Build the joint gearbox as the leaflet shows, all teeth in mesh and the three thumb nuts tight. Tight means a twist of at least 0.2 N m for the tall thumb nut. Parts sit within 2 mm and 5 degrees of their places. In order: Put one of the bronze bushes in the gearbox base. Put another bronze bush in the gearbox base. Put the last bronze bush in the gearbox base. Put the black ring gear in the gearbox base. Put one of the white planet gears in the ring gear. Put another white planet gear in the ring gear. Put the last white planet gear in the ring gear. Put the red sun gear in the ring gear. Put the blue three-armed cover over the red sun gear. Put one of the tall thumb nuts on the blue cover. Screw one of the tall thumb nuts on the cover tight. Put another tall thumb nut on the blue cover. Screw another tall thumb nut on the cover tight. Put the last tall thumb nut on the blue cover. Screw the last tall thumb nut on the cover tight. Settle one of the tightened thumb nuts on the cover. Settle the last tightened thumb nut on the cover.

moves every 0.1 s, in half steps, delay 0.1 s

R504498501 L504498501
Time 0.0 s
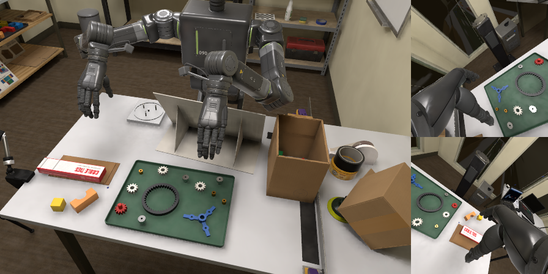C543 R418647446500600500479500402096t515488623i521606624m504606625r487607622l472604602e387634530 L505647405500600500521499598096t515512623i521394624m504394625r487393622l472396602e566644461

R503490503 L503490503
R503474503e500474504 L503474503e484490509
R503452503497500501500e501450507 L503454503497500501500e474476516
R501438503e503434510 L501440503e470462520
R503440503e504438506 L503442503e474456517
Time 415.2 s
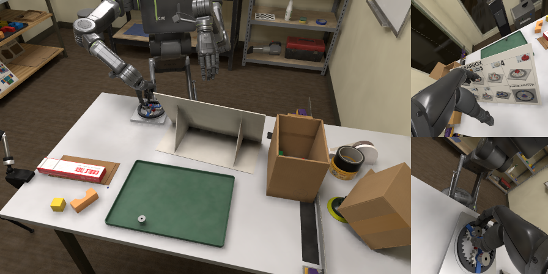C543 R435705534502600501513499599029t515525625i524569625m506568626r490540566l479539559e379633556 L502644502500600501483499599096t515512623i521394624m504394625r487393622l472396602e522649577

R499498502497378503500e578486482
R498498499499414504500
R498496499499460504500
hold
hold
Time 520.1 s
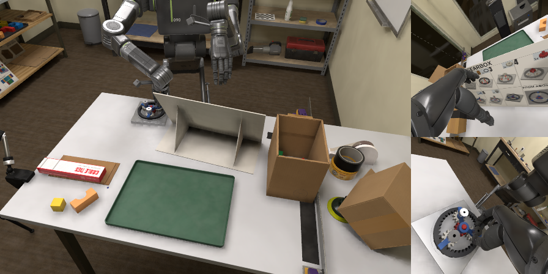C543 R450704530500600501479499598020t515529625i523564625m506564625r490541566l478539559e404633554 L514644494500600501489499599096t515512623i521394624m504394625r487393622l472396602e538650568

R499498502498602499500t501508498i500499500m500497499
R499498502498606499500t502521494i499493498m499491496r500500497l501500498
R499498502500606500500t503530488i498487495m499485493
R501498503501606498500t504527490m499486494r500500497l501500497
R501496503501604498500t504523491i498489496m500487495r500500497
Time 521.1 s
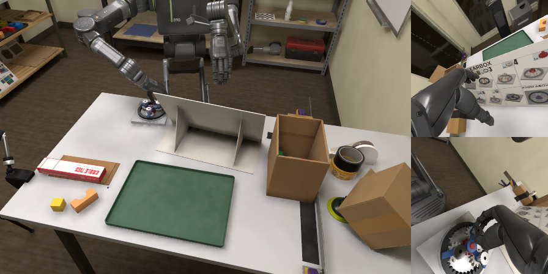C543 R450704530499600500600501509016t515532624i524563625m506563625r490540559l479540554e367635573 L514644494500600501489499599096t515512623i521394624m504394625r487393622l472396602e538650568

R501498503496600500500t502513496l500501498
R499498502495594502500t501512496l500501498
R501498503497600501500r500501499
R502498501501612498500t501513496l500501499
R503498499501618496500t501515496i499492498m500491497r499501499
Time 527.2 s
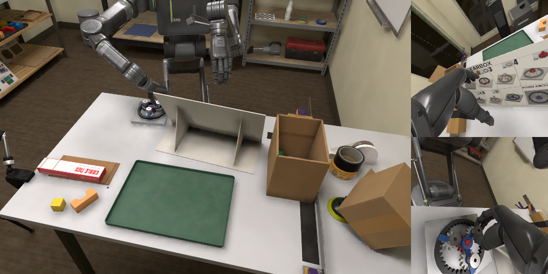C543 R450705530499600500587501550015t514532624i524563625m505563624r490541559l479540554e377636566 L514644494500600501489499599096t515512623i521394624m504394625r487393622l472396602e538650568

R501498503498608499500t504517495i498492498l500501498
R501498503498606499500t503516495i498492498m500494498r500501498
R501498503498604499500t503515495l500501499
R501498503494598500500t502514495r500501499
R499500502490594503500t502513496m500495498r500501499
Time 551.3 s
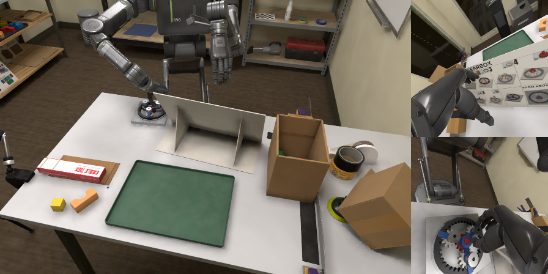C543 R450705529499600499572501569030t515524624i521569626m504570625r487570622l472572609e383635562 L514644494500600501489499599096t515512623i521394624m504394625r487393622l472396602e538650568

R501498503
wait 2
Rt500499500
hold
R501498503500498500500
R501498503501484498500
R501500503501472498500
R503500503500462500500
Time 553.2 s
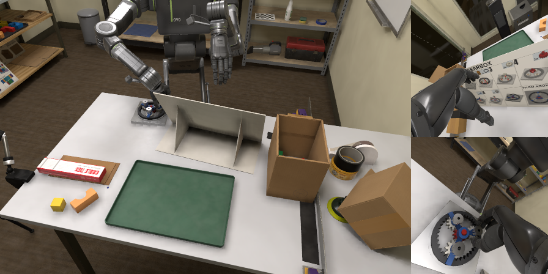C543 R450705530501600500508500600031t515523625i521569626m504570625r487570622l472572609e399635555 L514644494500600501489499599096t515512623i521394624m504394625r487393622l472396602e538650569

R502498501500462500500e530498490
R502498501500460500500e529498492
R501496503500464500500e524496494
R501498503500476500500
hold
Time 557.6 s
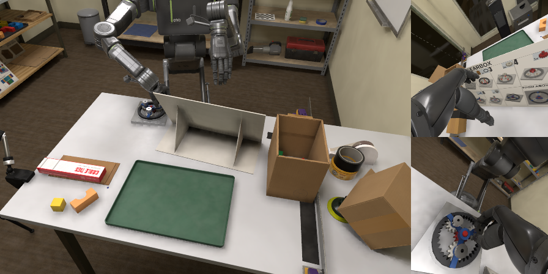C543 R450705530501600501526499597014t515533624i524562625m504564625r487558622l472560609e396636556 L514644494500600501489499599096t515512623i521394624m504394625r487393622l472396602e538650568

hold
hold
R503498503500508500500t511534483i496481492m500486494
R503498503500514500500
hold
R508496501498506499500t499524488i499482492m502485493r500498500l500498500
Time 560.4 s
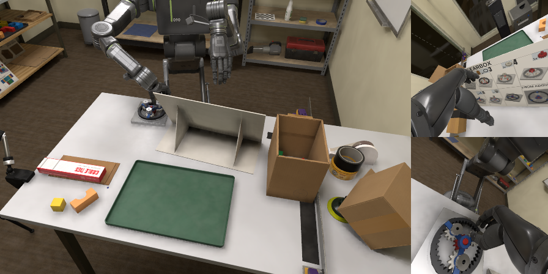C543 R450706532501600502533498594032t517523624i521570626m504570625r487570621l472573609e394636557 L514644494500600501489499599096t515512623i521394624m504394625r487393622l472396602e538650568

Rt499501500
R499494502t504510500
R497494497498502499500t505510500
R497494492496502499500
R499496493
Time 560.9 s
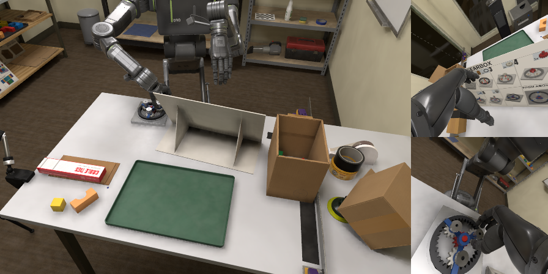C543 R450705531501600502533498594033t514522624i521570626m504570625r487571622l472573609e394636557 L514643494500600501489499599096t515512623i521394624m504394625r487393622l472396602e538650568

Rt500501500
Rt500501500
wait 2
Rt500501500l500499500
R501496503
R502496501500494500500
R504496500499482502500
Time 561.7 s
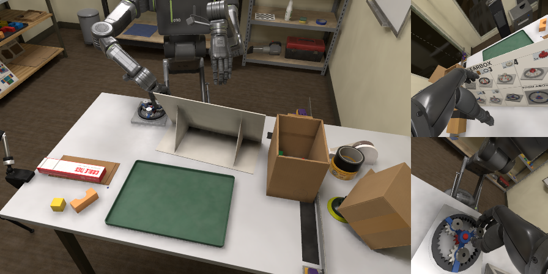C543 R450705530501600501533499594031t515524624i521570626m504570625r487571622l472572609e394636557 L514644494500600501489499599096t515512623i521394624m504394625r487393622l472396602e538650568

R505498498499470502500
R505498498499464502500
R505498498500462500500
R504496500500462500500
R502498501500462500500e530492490
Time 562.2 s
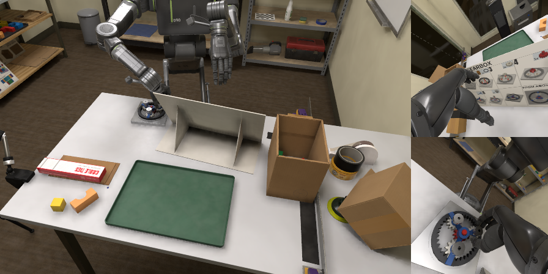C543 R451705529501600501508499600031t515524624i521570626m504570625r487571622l472572609e401636555 L514644494500600501489499599096t515512623i521394624m504394625r487393622l472396602e538650568

R501498503499462502500e527490492
R501498503499464502500e526492493
R501496503499462502500e524494494
R501498503500468500500e521496496
R501498503500480500500
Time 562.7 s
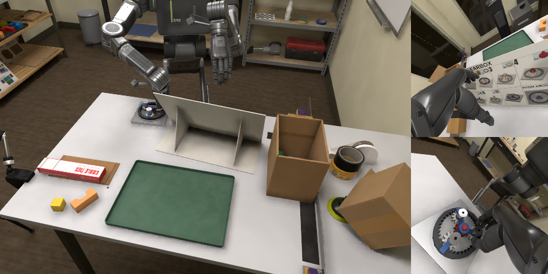C543 R451705529500600501478499597031t515524624i521570626m504570625r487571622l472572609e406634553 L514644494500600501489499599096t515512623i521394624m504394625r487393622l472396602e538650568

hold
hold
hold
R499498502t500501500i500496499m500499500r500498500l500498500
Rt500504500i500493499m500496500r500495500l500495500
Rt500504500i500494500r500495500l500495500
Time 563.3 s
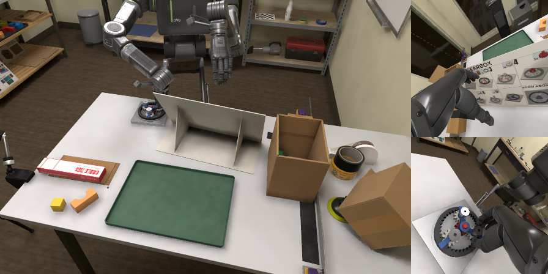C543 R451705529500600501472499596029t515524624i521568625m504569625r487569622l472571609e407634553 L514644494500600501489499599096t515512623i521394624m504394625r487393622l472396602e538650568

Rt500504500i500496500m500496500r500495500l500495500
Rt500504500i500501500m499496500r500495500l500495500
Rt500504500m499496500r500495500l501494500
Rt500504500m500496500r500495500l501494500
Rt500500499i500499500m501500500r500498500l500498500
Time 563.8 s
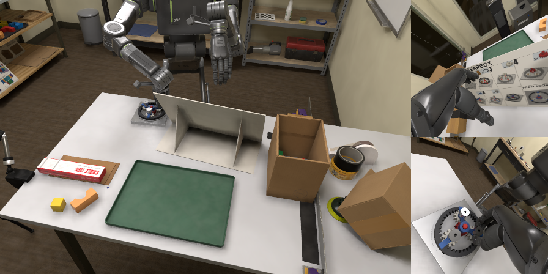C543 R451705529500600501472499596020t515530624i521566625m504563625r487561622l472562609e407634553 L514644494500600501489499599096t515512623i521394624m504394625r487393622l472396602e538650568

Rt501513496i500492498m500497499r500499500
Rt503527490i499485495m500493497
Rt503530487i499483494m500491496
R501498503t502523491i499487496m501493497
Rt503526489i500485495m501492497
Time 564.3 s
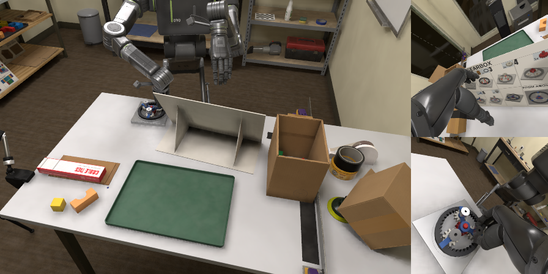C543 R451705529500600501472499596015t515533623i521564625m504563625r487559622l472561609e407634553 L514644494500600501489499599096t515512623i521394624m504394625r487393622l472396602e538650568

R500498504500508500500t504531486i499482494m501490496
R500498504498522499500t503527488i499484494m500491496
R499498504498532499500t504531486i499482494m500490496
R500498504500538500500t505532484i499481493
R501498503500540500500i499482493m501489495
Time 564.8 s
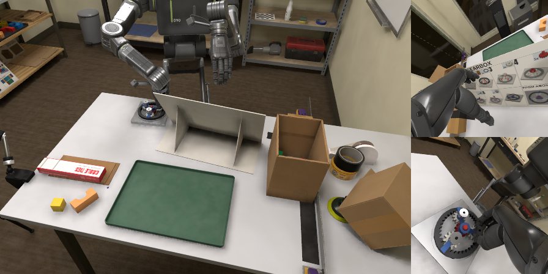C543 R450705529500600500489500599015t512533623i522563625m503563625r487559622l472561609e404635554 L514644494500600501489499599096t515512623i521394624m504394625r487393622l472396602e538650568

R503498503500540500500
R503498503500532500500t509532485
R502498505500520500500
Rt512532485m501488495
hold
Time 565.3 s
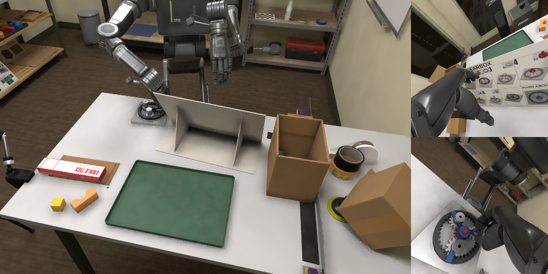C543 R450705529500600500510500599014t509534623i523562625m503564625r487559622l472561609e400636555 L514644494500600501489499599096t515512623i521394624m504394625r487393622l472396602e538650568

hold
R505498504500504500500t514532485
R506498502500508500500
R506498502498508499500
R505498504498506499500
hold
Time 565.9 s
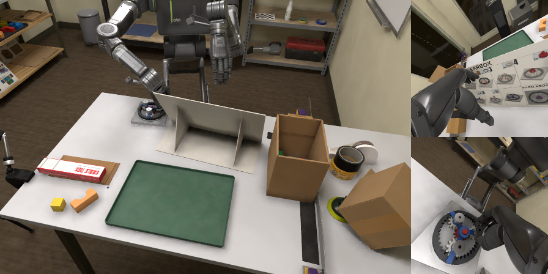C543 R450705529499600500514500599014t516534623i523562625m503564625r487559622l472561609e399636555 L514644494500600501489499599096t515512623i521394624m504394625r487393622l472396602e538650568

hold
hold
R506496502501502498500
hold
hold
R501498503500500500500
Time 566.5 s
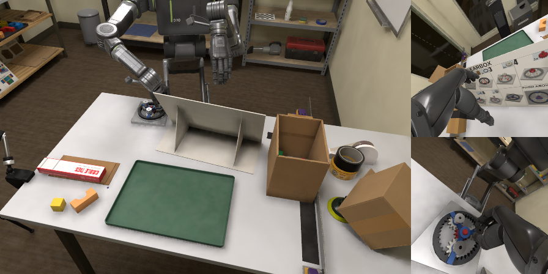C543 R450705529500600501514499599014t518534623i523562625m503564625r487559622l472561609e399636555 L514644494500600501489499599096t515512623i521394624m504394625r487393622l472396602e538650568

hold
Rt505531485m501487494
hold
Rt496523488i498485495m501489497r500499500l500499500
Rt493513493r500497500l500498500
Rt493514493i499487495m501491497r500497500l500497500
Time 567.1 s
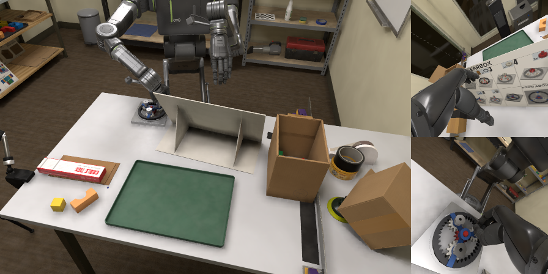C543 R450706530500600501514499599000t526552617i521556623m503560624r487559622l472560609e399637555 L514643494500600501489499599096t515512623i521394624m504394625r487393622l472396602e538650568

Rt496511495i499489496m501492497r500499500l500499500
Rt493497501i500499499m501499499r500506500l500506500
Rt490477506i500511501m500509500r500512500l498513500
Rt489469507i501516502m500509500r500509500l500512500
Rt488465507i500515502m500511501r500510500l501510500
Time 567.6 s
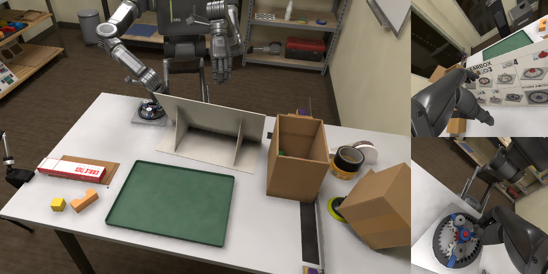C543 R450705530500600501514499599000t525550618i521562624m504565625r487565622l471568609e399637556 L514643494500600501489499599096t515512623i521394624m504394625r487393622l472396602e538650568

Rt486462506i500507501m501506501
hold
Rt499499500
R500494504t502507500
R503494503498502499500t503508500
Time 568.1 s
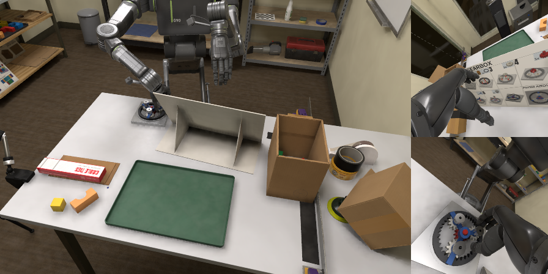C543 R450705529500600501514499599043t513515624i521573625m504573626r487573622l472575609e399636555 L514644494500600501489499599096t515512623i521394624m504394625r487393622l472396602e538650568

R506496502t502505500
R504496501
R504494501
R501488503
R501480503
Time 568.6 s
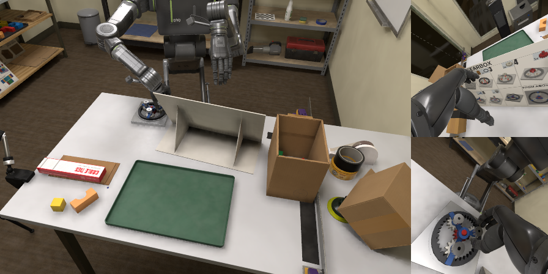C543 R451705529500600500515500599036t515521624i521573625m504573626r487573622l472575609e399636555 L514644494500600501489499599096t515512623i521394624m504394625r487393622l472396602e538650568

R499470502
R499466502
R499472502
R501480503
hold
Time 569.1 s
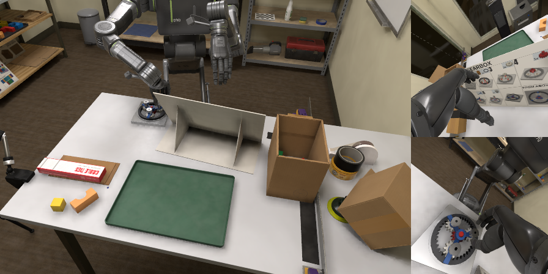C543 R451699529500600500515500599036t515521624i521573625m504573626r487573622l472575609e397634555 L514644494500600501489499599096t515512623i521394624m504394625r487393622l472396602e538650568

hold
hold
R498498495500516500500t500502500i500498500m500497500r500498500l500499500
R492498488500534500500t500503500m500498500l500497500
R485498483500548500500t501510498i500495499m500497499r500498500e470500510
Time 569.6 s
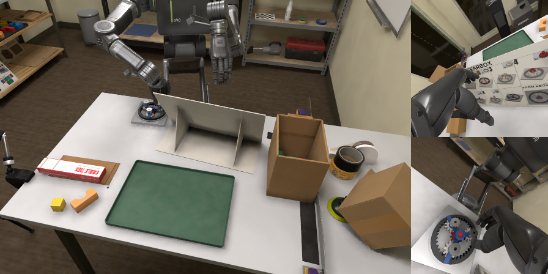C543 R450698528500600500524500597033t515523624i521571625m504571626r487571622l472574609e396634556 L514644494500600501489499599096t515512623i521394624m504394625r487393622l472396602e538650568

R483500483500554500500t500502500i500499500e464498514
R482498480500560500500t500498500m499500500
R482498480500566500500
R481498477500568500500
R481498477498570499500
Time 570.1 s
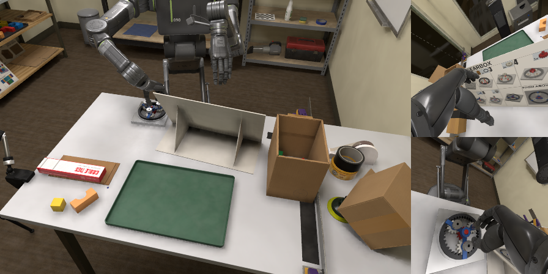C543 R446698522500600500568500573031t515524624i521570625m504570625r487570622l472572609e386634560 L514644494500600501489499599096t515512623i521394624m504394625r487393622l472396602e538650568

R481498477498566499500e451496526
R482498480498562499500e455492525
R485498483500552500500
R488502487500544500500
R494504493500528500500
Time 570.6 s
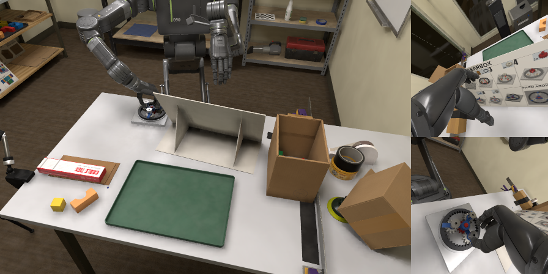C543 R442699517500600500594500534031t515524624i521570625m503570625r487570622l472572609e376633566 L514644494500600501489499599096t515512623i521394624m504394625r487393622l472396602e538650568

R499502497498514499500
R502500501
hold
R501498503
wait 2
R501506503
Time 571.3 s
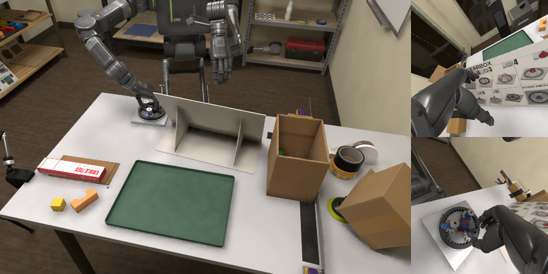C543 R441699516501600500596500528031t515524624i521570625m503570625r487570622l472572609e374634567 L514644494500600501489499599096t515512623i521394624m504394625r487393622l472396602e538650568

R501514503
R501522503
R501522503
R501518503
R501512503499500502500
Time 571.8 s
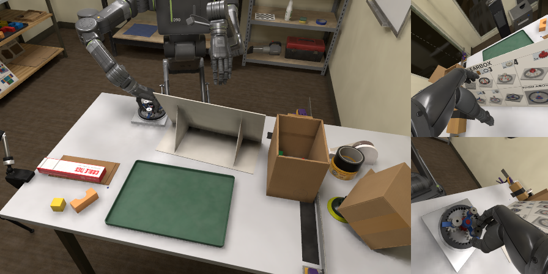C543 R441704517501600500596500528031t515524624i521570625m503570625r487570622l472572609e375636567 L514644494500600501489499599096t515512623i521394624m504394625r487393622l472396602e538650568

hold
hold
hold
R500498500t500502500i500497500m501497500r500497500l500497500
Rt500504500i500495500m501495500r500495500l500495500
Ri500495500m500495500r500495500l500495500
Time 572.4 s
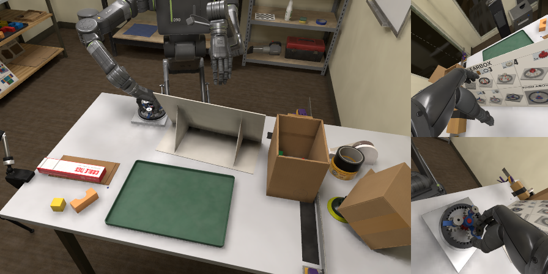C543 R441705516500600499596500528027t515525624i521567625m504567625r487568622l472569610e375637567 L514644494500600501489499599096t515512623i521394624m504394625r487393622l472396602e538650568

Rt500503500i500495500m500495500r500495500l500494500
Rt500503501i500499500m500495500r500495500l500494500
Rm500495500r500495500l500494500
Rt500504500m500500499r500495500l500494500
Rt500506500r500495500l500494500
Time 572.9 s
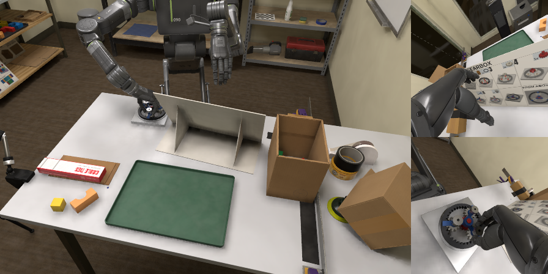C543 R441705516500600499596500528020t515529625i521565626m504563626r487560622l472560610e375637567 L514644494500600501489499599096t515512623i521394624m504394625r487393622l472396602e538650568

R499498502t500508498i500495499m500496499r500498500l500499500
Rt502520493i500488496m500491497
Rt503526489i499484494m500488496
Ri499485495
Rt503526489i499484495m501488496r500499500
R501496503500508500500t504531486i499481494m502487495
R501496503500522500500t505534483i499479492m502486494
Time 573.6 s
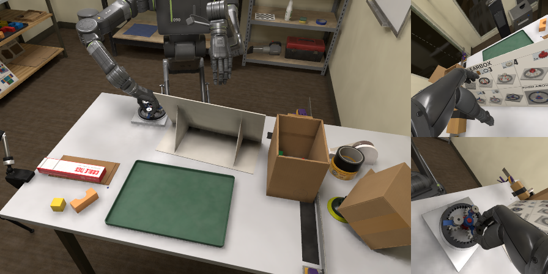C543 R441705516500600499596500527015t515533624i522564625m504563626r487557622l472559610e375637567 L514644494500600501489499599096t515512623i521394624m504394625r487393622l472396602e538650568

R501496503500534500500
R501496503500538500500i498480492m500485494e475488514
R501496503500540500500
R502496501500540500500
R504496501500532500500
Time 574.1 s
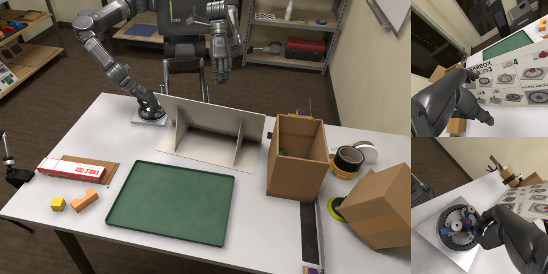C543 R440705517500600500600500498014t511534623i522563625m503564626r487557622l472559610e369635571 L514643494500600501489499599096t515512623i521394624m504394625r487393622l472396602e538650568

R503496499t511533484m502484493
hold
hold
R501496496497506501500
R501496496497510501500
hold
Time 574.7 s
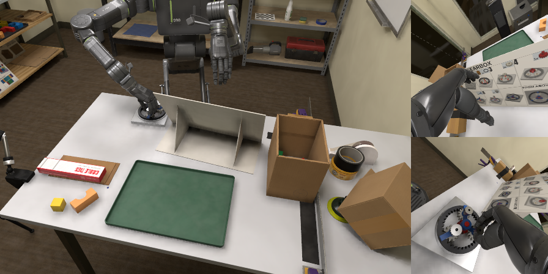C543 R441705517500600500599500489014t515534624i522562625m504564626r487557622l472559610e368634572 L514644494500600501489499599096t515512623i521394624m504394625r487393622l472396602e538650568

R501496496500506500500
hold
hold
hold
R501496498497506501500
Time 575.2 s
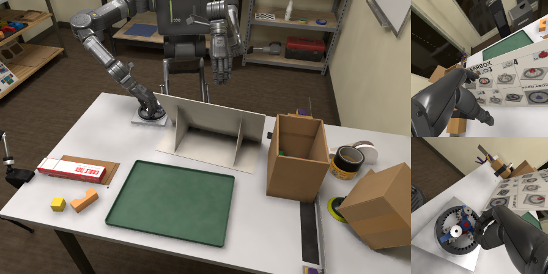C543 R441705517500600500599500486014t515534624i522562625m504564626r487557622l472559610e367634572 L514644494500600501489499599096t515512623i521394624m504394625r487393622l472396602e538650568

R501496498497510501500
hold
R501496496500504500500
hold
Rt509533484m501483492
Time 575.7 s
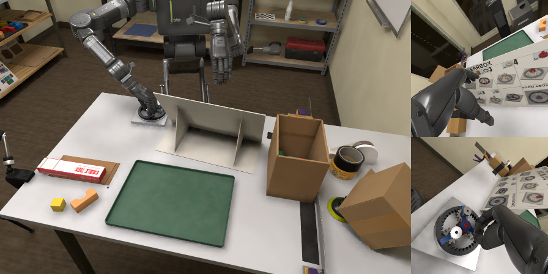C543 R441705517500600500598500482014t514534624i522562625m504564626r487557622l472559610e367633573 L514644494500600501489499599096t515512623i521394624m504394625r487393622l472396602e538650568

hold
R501496498497504501500
R501496498497508501500
R501496498500510500500
R501496498500506500500
hold
